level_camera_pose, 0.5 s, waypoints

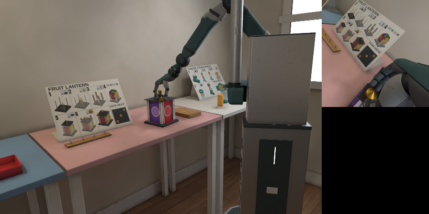R -11 269 1318, -10 98 -18, -86 1 51, 29, tips 15 25 124, 21 69 126, 4 69 125. Base. Camera 437, -1 24 97, 100 4 0
R497567579490598482414501551029t500500500i500500500m500500500 B500500500

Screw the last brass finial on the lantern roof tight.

R497567579501599513400500507029
